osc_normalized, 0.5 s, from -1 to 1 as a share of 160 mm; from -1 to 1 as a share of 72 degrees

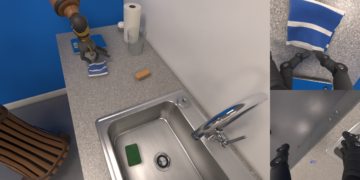R 700 -237 1136, 0 0 -100, 0 100 0, 126, tips 0 -75 145, 23 74 147, 0 74 147, -23 74 147. L 330 522 944, 2 7 -100, -67 -74 -6, 14, tips 0 12 145, 23 -103 129, 0 -20 146, -23 -102 129. Camera 766 7 1507, -16 58 -80, 93 35 6

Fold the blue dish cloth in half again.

[-0.010, -0.011, 0.001, 0.000, 0.000, -0.001, -1.00, 0.000, 0.000, 0.000, 0.000, 0.000, 0.000, 0.000, 0.000, 0.000, 0.000, 0.000, 0.000, -0.067, -0.067, -0.005, -0.011, 0.067, 0.135, 0.78, 0.000, 0.000, 0.000, 0.000, 0.000, 0.000, 0.000, 0.000, 0.000, 0.000, 0.000, 0.000]
